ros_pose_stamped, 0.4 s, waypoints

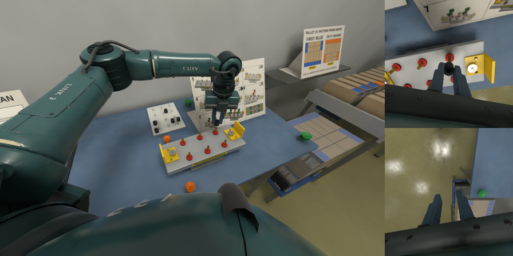R 391 -401 1162, 0 0 -100, 64 77 0, 29. L 495 22 994, -1 0 -100, 22 -98 0, 18. Base. Head 15 46. Camera 107 20 1339, 67 18 -72, 26 -97 0
right_pose: {position: {x: 0.3907, y: -0.4009, z: 1.1620}, orientation: {x: -0.339, y: -0.941, z: -0.001, w: 0.001}}
right_gripper: {position: 0.0287}
left_pose: {position: {x: 0.4951, y: 0.0225, z: 0.9942}, orientation: {x: -0.994, y: -0.111, z: 0.003, w: 0.001}}
left_gripper: {position: 0.0178}
base: {forward: 0.0000, left: 0.0000, turn_left: 0.000}
head: {pan: 0.262, tilt: 0.803}

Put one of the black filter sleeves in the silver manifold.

right_pose: {position: {x: 0.3906, y: -0.4005, z: 1.1619}, orientation: {x: -0.341, y: -0.940, z: 0.000, w: 0.001}}
left_pose: {position: {x: 0.4961, y: 0.0201, z: 0.9827}, orientation: {x: -0.994, y: -0.111, z: 0.001, w: 0.001}}
left_gripper: {position: 0.0000}
base: {forward: 0.0001, left: -0.0004, turn_left: 0.000}
